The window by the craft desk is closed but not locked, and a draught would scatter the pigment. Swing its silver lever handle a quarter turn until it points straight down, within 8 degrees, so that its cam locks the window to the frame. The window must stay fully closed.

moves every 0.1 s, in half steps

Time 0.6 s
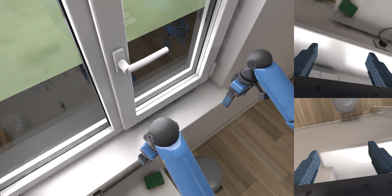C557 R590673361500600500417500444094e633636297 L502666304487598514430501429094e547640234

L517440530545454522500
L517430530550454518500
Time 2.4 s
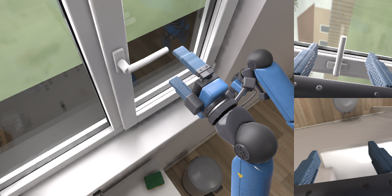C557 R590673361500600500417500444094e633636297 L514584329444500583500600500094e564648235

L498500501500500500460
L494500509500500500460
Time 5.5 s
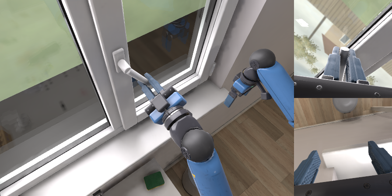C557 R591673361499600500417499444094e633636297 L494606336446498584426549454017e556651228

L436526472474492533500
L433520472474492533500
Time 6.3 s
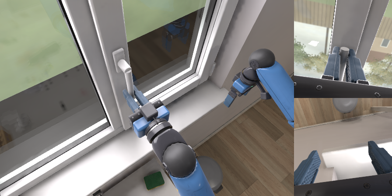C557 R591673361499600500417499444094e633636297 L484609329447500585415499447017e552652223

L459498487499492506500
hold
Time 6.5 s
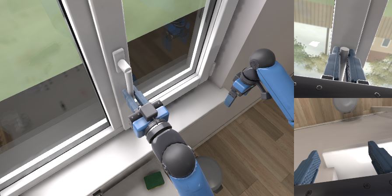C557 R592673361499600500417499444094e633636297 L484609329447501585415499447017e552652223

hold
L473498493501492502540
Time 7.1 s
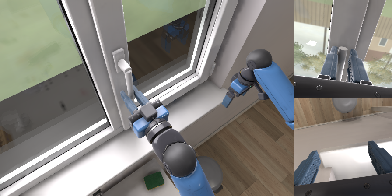C557 R589673361500600500417500444094e633636297 L483609328444500583417500444031e553653223

L524498478500500500540
R506498501 L542498455500500500540
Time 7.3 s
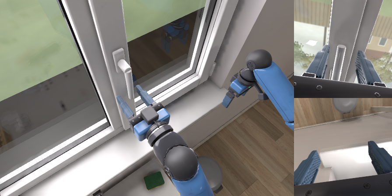C557 R589673360500600500417500444094e633636297 L485609326444500583417500444057e554654222

L554500434500498500537
L553500423
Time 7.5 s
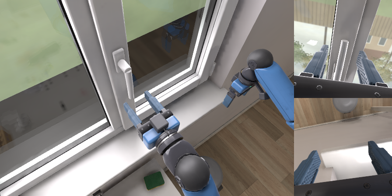C557 R590673361500600500417500444094e633636297 L491609319444500583417500444057e558659217

R498498497 L547498425500500500500
L531500441
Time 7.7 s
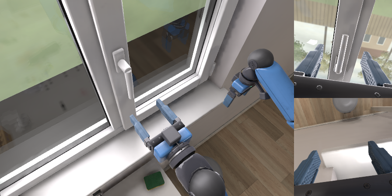C557 R590673361500600500417500444094e633636297 L497609311444500583417500444081e562662212

R496500498 L518502463
L508500484
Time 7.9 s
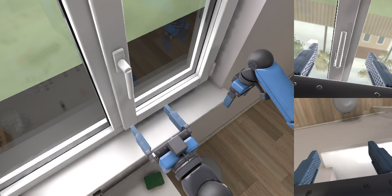C557 R590673360500600500417500444094e633636297 L498609307444500583417500444094e563664209

hold
L501500502
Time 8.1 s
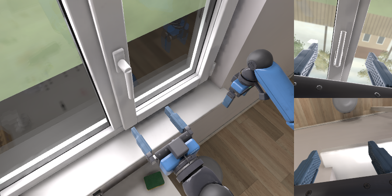C557 R590673360500600500417500444094e633636297 L499609306444500583417500444094e564664209

R500500500
hold
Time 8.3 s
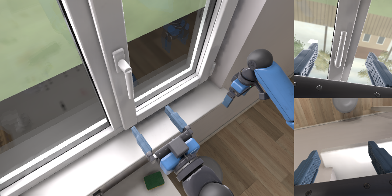C557 R590673361500600500417500444094e633636297 L499609306444500583417500444094e564664209

hold
hold
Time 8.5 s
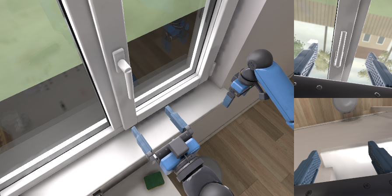C557 R590673361500600500417500444094e633636297 L499609306444500583417500444094e564664209

L500500500
hold
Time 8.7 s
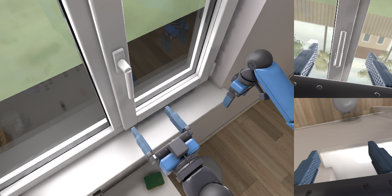C557 R590673360500600500417500444094e633636297 L499609306444500583417500444094e564664209

hold
hold
hold
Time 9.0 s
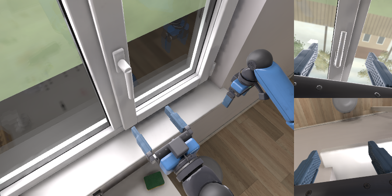C557 R590673360500600500417500444094e633636297 L499609306444500583417500444094e564664209

hold
hold
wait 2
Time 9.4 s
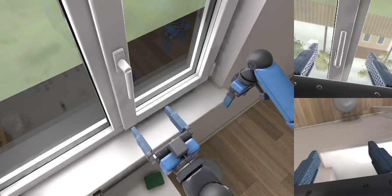C557 R590673360500600500417500444094e633636297 L499609306444500583417500444094e564664209

done
